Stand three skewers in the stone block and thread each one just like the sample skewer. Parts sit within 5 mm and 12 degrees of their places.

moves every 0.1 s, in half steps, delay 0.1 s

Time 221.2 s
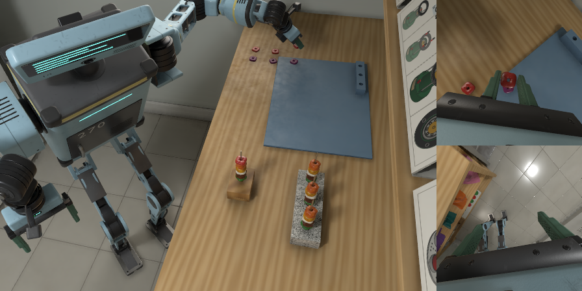C549 R396707363500600500422500438110e321644380 L572741584552582524542500409033e471700598

L490462395500516500500e525490492
L484468394500516500500e525494492
Re498502501 L487468395498514501500e536494486
L491474395499514503500e543496483
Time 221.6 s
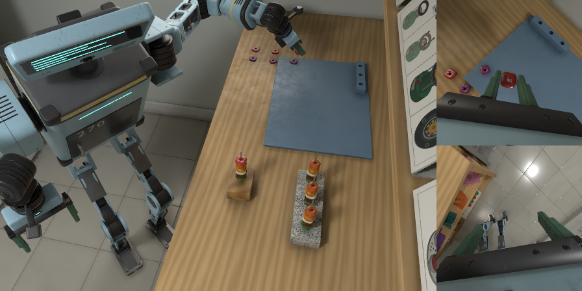C549 R396707363500600500422500438110e321644380 L569733560555582518532500405033e477698596

L493474394500514500500e551498476
L493476394500514500500
L490480397500514500500
L486482397500516500500
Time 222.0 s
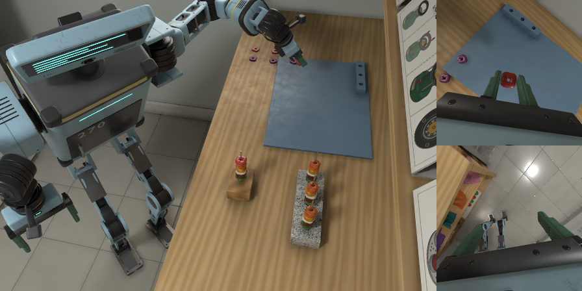C549 R396707363500600500422500438110e321644380 L568728540556582513523500403033e486697592

L485482395500516500500
L487482395498514501500
L487484395498514501500
L487484395500514500500
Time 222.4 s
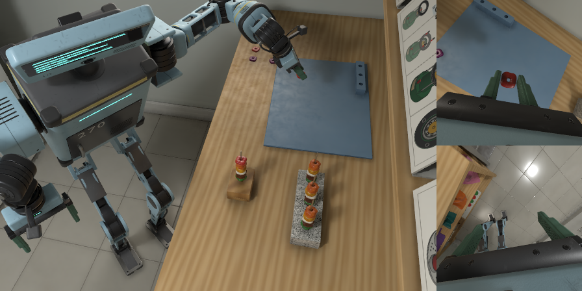C549 R396707363500600500422500438110e321644380 L564724514557582506510500401033e502695580

L489488394500514500500
L490492393500516500500
L491494395500516500500
L490492395500514500500
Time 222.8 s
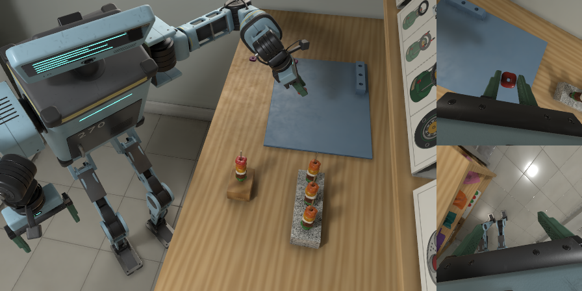C549 R396707363500600500422500438110e321644380 L561722491557582499499500400033e515694565

L485490395500514500500
Re498500501 L482488395500514500500e542490418
L484486394499516498500
L487484395499516498500
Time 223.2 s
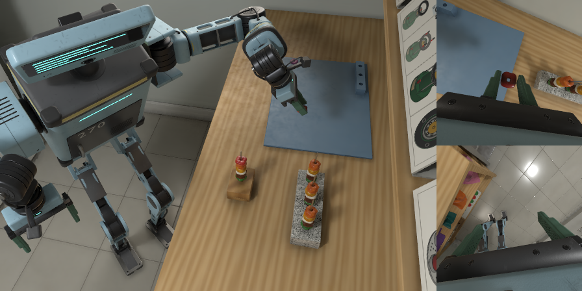C549 R396707363500600500422500438110e321644380 L558720470557582494490500401033e522693551

L489490394498514501500
L492492392498514501500
L492496392500516500500
L492496392499516498500
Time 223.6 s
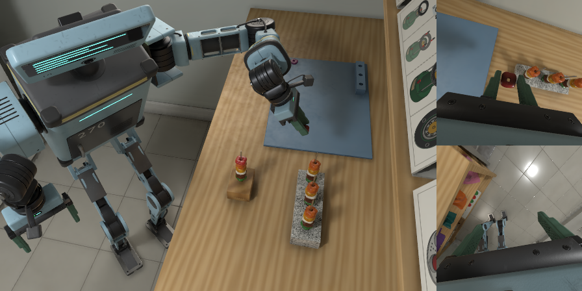C549 R396707363500600500422500438110e321644380 L555717444555582487477500403033e529692526

L492494392499514498500
L492490392499514498500e496486408
L491490395500516500500e491484415
L491490395498516501500
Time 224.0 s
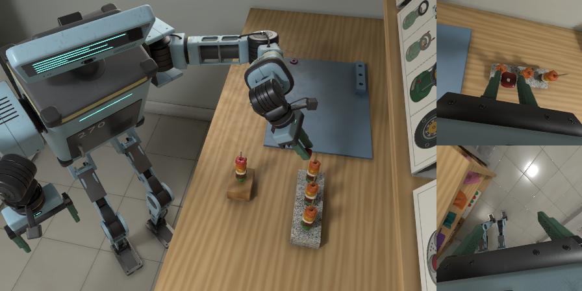C549 R396707363500600500422500438110e321644380 L553716420554582481466500406033e528689505

L494492391497514499500
L497492392499514498500
L498498403499512498500
L503502422499510498500
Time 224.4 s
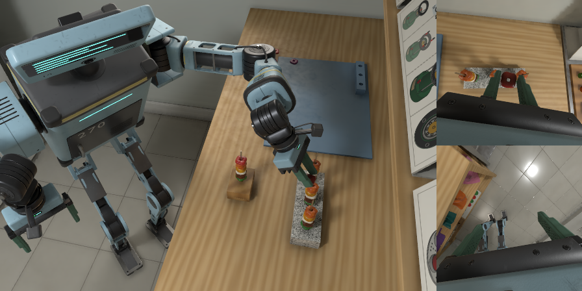C549 R396707363500600500422500438110e321644380 L552715397551582476457500410033e522688486

L508504444499508498500
L508502467
L506502486
L503500496
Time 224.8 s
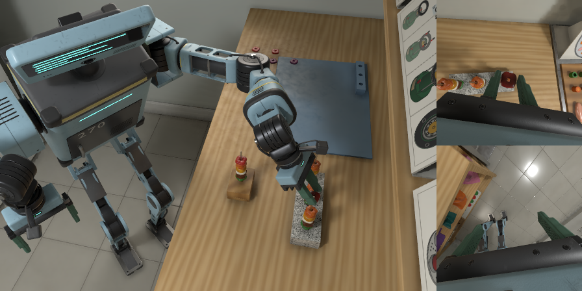C549 R396707363500600500422500438110e321644380 L553715388551582474454500411033e518688478

hold
hold
L503506501
L503512501
L503518501
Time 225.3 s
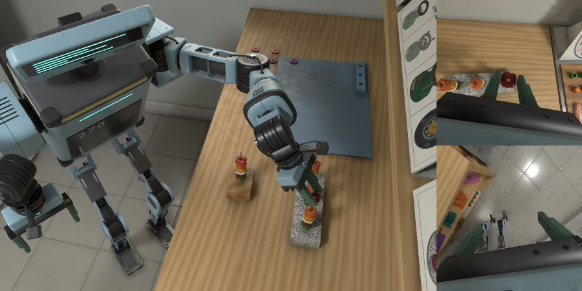C549 R396707363500600500422500438110e321644380 L553716388551582473454500411033e518688478

L503522501
L500530500
L500538500
L502542499
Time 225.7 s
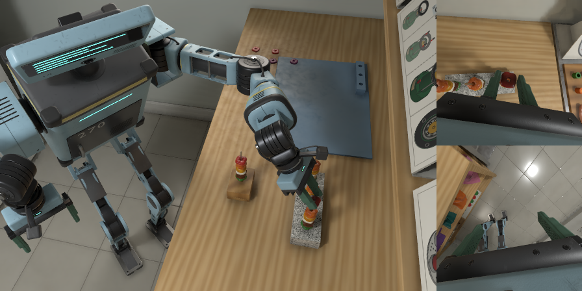C549 R396707363500600500422500438110e321644380 L554722388551582473454500411033e519692479

L503540496
L501528497
L500514500
hold
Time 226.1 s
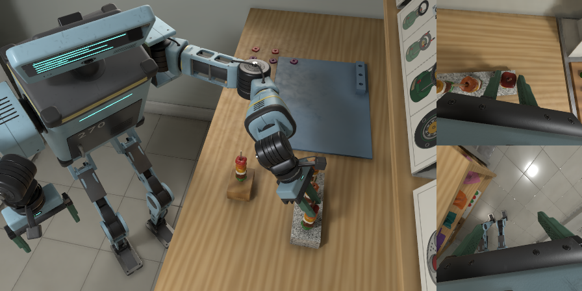C549 R396707363500600500422500438110e321644380 L554729388551582473454500411033e519695479

L500502500
hold
hold
L500500500501500502515
hold
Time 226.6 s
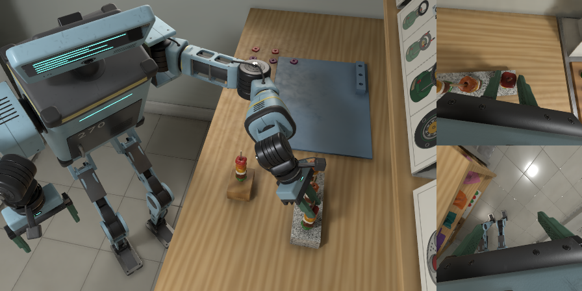C549 R396707363500600500422500438110e321644380 L554730388551582473454500411034e519695479

hold
hold
hold
L493496508
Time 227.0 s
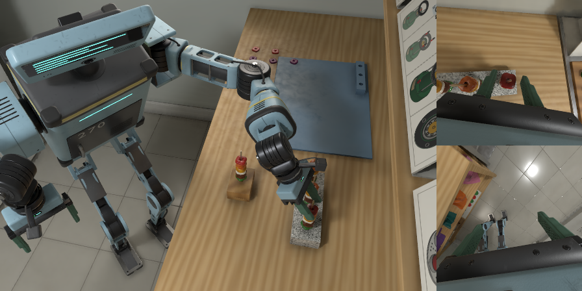C549 R396707363500600500422500438110e321644380 L554730388551582474454500411048e519695479

L482492518
L475490535
L472490555500496500500
L474492576500492500500e526492570
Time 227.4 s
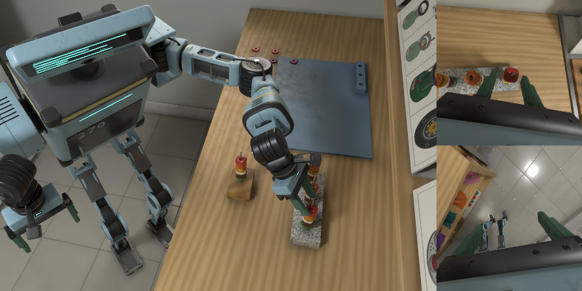C549 R396707363500600500422500438110e321644380 L550728393551582474454500411048e522694486

L476494598500486500500
L483494607501482502500
L489496611501482502500
L494500611501482502500
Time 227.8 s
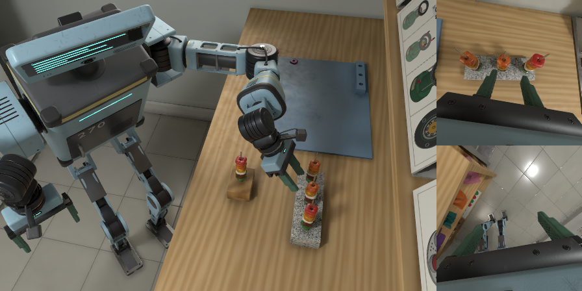C549 R396707363500600500422500438110e321644380 L545726415553582479464499407048e528694504

L494502608501482502500
L494504606503482501500
L494508606502482499500
L496510607500482500500
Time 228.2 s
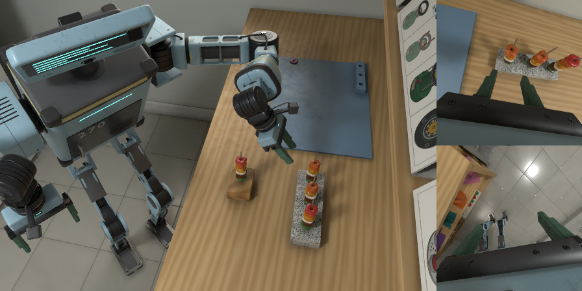C549 R396707363500600500422500438110e321644380 L544727438556582486476500403048e529695523

L502510609501482502500
L502510611503482501500
L500512610501482502500
L500512610501482502500
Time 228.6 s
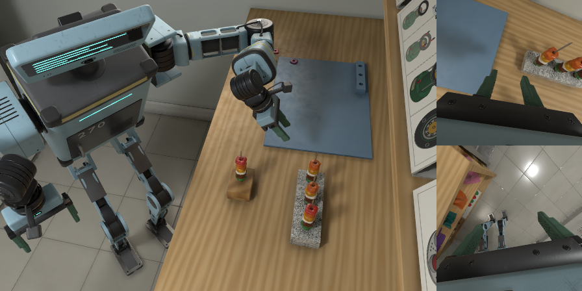C549 R396707363500600500422500438110e321644380 L544729462557582493489500401048e525696544

L502512611500482500500
L506510609502482499500
L509506610502482499500
L508506608501482502500
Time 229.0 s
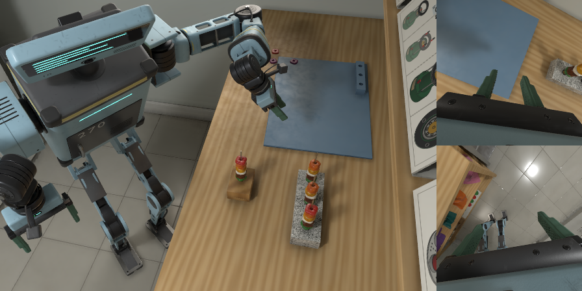C549 R396707363500600500422500438110e321644380 L545731486558582501503500400048e515695565

L509506605501482502500e436498582
L508508604500482500500e431504576
L507510602500484500500e424504575
L506510605500484500500e419498566
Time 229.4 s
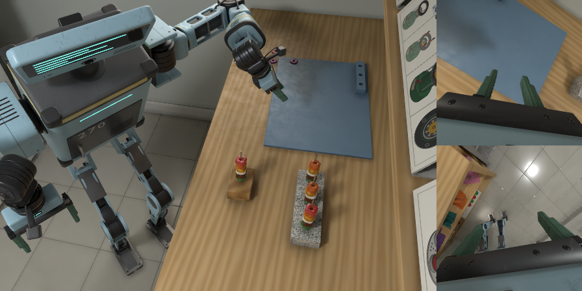C549 R396707363500600500422500438110e321644380 L547733509557582509516499401048e499695582

L504510606500482500500e419500557
L503510608500482500500
L502510606500482500500
L502512606503482501500
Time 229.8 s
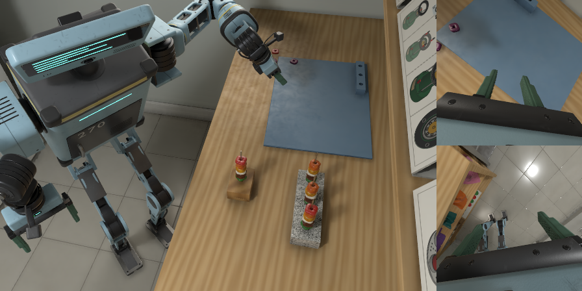C549 R396707363500600500422500438110e321644380 L548735533555582516529499404048e481694594

L506514605503482501500e428502530
L508516604500484500500e429508525
L507516606500484500500e434506520
L505518607500482500500e444502513
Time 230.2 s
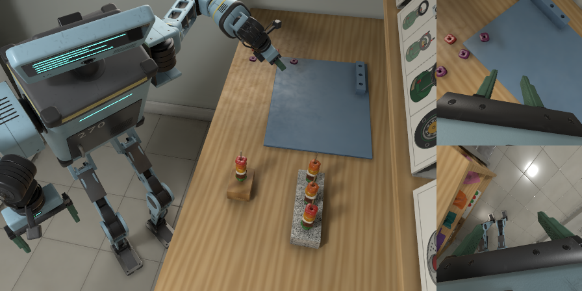C549 R396707363500600500422500438110e321644380 L549738553552582522539500408048e469695599

L507518606500482500500e453502508
L508518604500482500500e459504507
L505518603502482499500e467504506
L502524602502482499500e469506505
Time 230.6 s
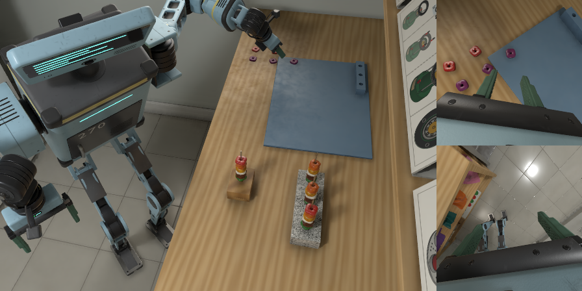C549 R396707363500600500422500438110e321645380 L551742577549582529551500414048e458696601

L503528599500482500500e481508503
L503528590500484500500e489510501
L505530576502488499500e496512500
L505532554502492499500
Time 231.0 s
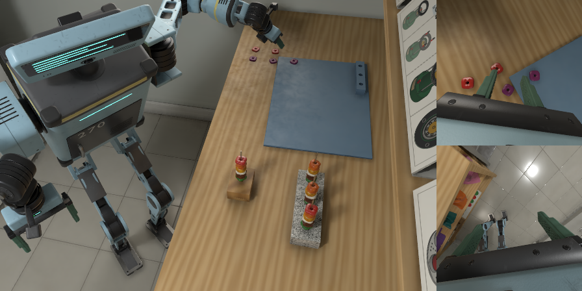C549 R396707363500600500422500438110e321645380 L552749600544582536563500422048e454698602

L505526531500494500500
L502518513
hold
L500500500
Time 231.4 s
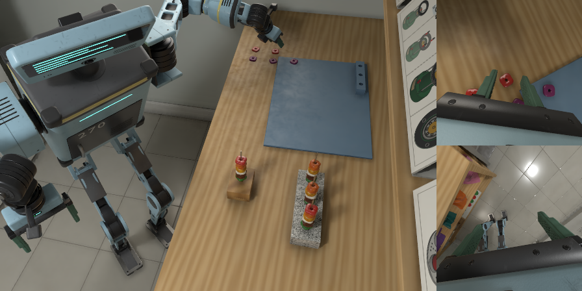C549 R396707363500600500422500438110e321644380 L553754606543582537566500424048e454699602

hold
L500500500
L501512502
L501530502
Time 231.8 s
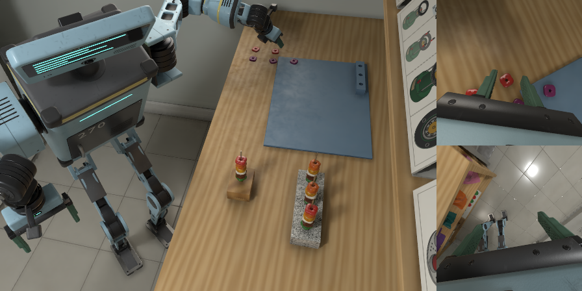C549 R396707363500600500422500438110e321644380 L553754607543582538566500424048e454700602

L503540501
L503536501
L501526502
L498514501
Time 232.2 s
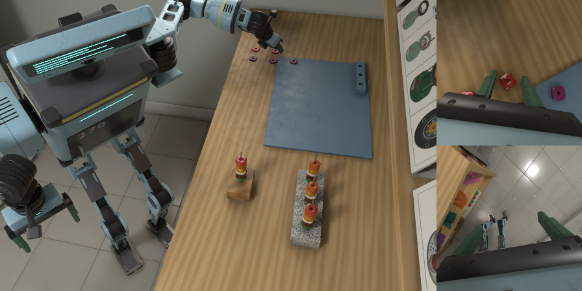C549 R396707363500600500422500438110e321644380 L553762607543582538566500424048e455702601

L498506501
hold
hold
L500500500500498500476
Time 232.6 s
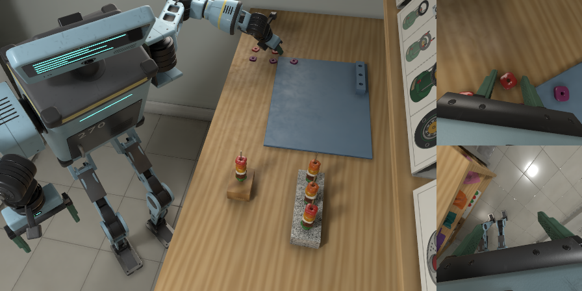C549 R396707363500600500422500438110e321644380 L553763607543582538565500424048e455702601

hold
hold
hold
L500496500
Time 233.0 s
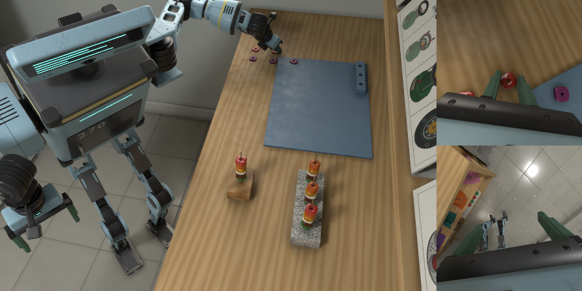C549 R396707363500600500422500438110e321644380 L553763607543582538566500425033e455702601

L500482496500502500500e494500501
L500464487
L501452466500506500500
L501446444500512500500
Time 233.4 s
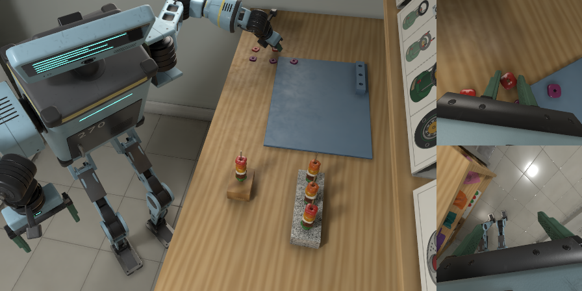C549 R396707363500600500422500438110e321644380 L553756603544582537564500423033e455700601

L500442424500516500500
L499444411500518500500e511486499
L502452402500520500500e517492498
L505462399500520500500e529492496
